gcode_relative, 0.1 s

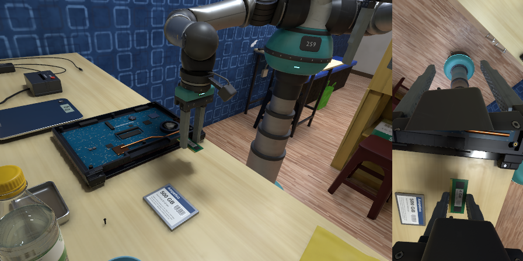R 441 -356 75, 0 0 -100, -71 70 0, 29. L 435 -22 303, 0 0 -100, 0 -100 0, 80. Camera 923 -352 398, -85 1 -52, -5 99 10

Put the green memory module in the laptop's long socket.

T1 G91 G1 X-4.1 Y-9.3 Z0.2 A0.0 B0.0 C6.1 S0.0
